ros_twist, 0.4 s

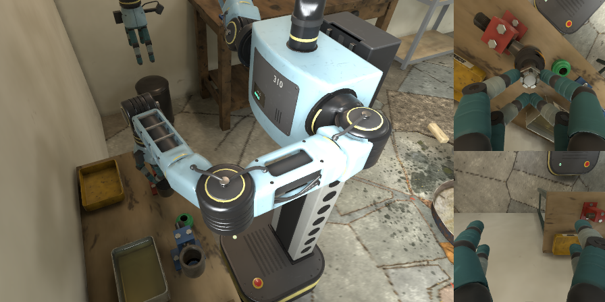R 352 -408 334, 0 0 -100, 0 100 0, 112, tips 19 -66 131, 19 66 131, -19 66 131, -19 -66 131. L 425 -47 153, 0 0 -100, -62 79 0, 22, tips 18 20 131, 19 -19 131, -19 -5 131, -19 6 131. Base. Camera 457 494 778, -28 -63 -72, -91 41 0

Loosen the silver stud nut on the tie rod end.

right_twist: {linear: {x: 0.000, y: 0.000, z: 0.000}, angular: {x: 0.00, y: 0.00, z: 0.00}}
right_gripper: {position: 0.112}
right_thumb: {thumb_x: 0.000, thumb_y: 0.000, thumb_z: 0.000}
right_index: {index_x: 0.000, index_y: 0.000, index_z: 0.000}
right_middle: {middle_x: 0.000, middle_y: 0.000, middle_z: 0.000}
right_ring: {ring_x: 0.000, ring_y: 0.000, ring_z: 0.000}
left_twist: {linear: {x: -0.015, y: 0.013, z: 0.000}, angular: {x: 0.00, y: 0.00, z: 0.99}}
left_gripper: {position: 0.007}
left_thumb: {thumb_x: 0.000, thumb_y: 0.000, thumb_z: 0.000}
left_index: {index_x: 0.000, index_y: 0.000, index_z: 0.000}
left_middle: {middle_x: 0.000, middle_y: 0.000, middle_z: 0.000}
left_ring: {ring_x: 0.000, ring_y: 0.000, ring_z: 0.000}
cmd_vel: {linear: {x: 0.000, y: 0.000}, angular: {z: 0.000}}
